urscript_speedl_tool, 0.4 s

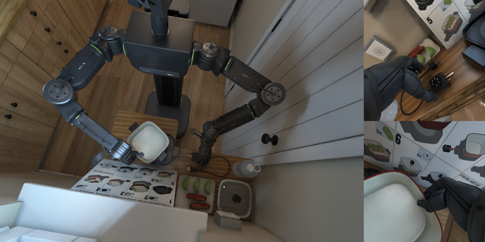R -182 892 100, 25 84 48, -36 54 -76, 0, tips 16 33 104, 18 44 106, 3 40 105, -10 35 100, -23 40 92. L 153 928 98, 0 100 0, 14 0 99, 66, tips 13 0 105, 18 -78 105, 3 -79 105, -10 -79 102, -24 -79 90. Base. Camera 1007, 6 95 30, 100 -6 0

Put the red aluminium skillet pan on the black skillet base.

speedl(in_tool([0.145, 0.022, 0.011, 0.03, -0.38, -0.56]), a=5) # right
rq_move(255) # right
set_thumb([-0.003, 0.000, 0.000]) # right
set_index([0.000, 0.000, 0.000]) # right
set_middle([0.000, 0.000, 0.000]) # right
set_ring([0.000, 0.000, 0.000]) # right
set_little([0.000, 0.000, 0.000]) # right
speedl(in_tool([0.000, 0.000, 0.000, 0.00, 0.00, 0.00]), a=5) # left
rq_move(45) # left
set_thumb([0.000, 0.000, 0.000]) # left
set_index([0.000, 0.000, 0.000]) # left
set_middle([0.000, 0.000, 0.000]) # left
set_ring([0.000, 0.000, 0.000]) # left
set_little([0.000, 0.000, 0.000]) # left
set_base([0.000, 0.000, 0.000])
